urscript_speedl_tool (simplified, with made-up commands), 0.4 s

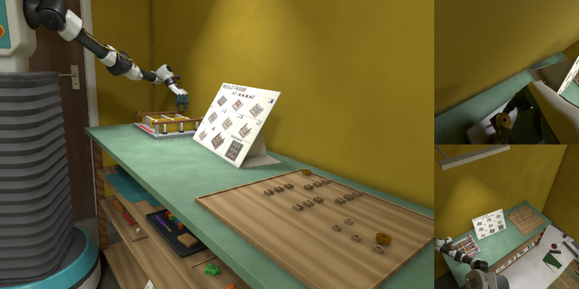R -194 250 1635, 1 100 0, 89 0 -46, 11, tips 14 29 124, 15 64 125, 6 45 63, -10 43 56, -22 42 50. Base. Camera 1126, 1 27 96, 100 -5 0

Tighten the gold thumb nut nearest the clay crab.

speedl(in_tool([0.002, -0.006, -0.001, 0.01, -0.01, -0.45]), a=5)
rq_move(218)
set_thumb([-0.010, -0.082, 0.028])
set_index([-0.015, 0.084, 0.033])
set_middle([0.000, 0.000, 0.000])
set_ring([0.000, 0.000, 0.000])
set_little([0.000, 0.000, 0.000])
set_base([0.000, 0.000, 0.000])
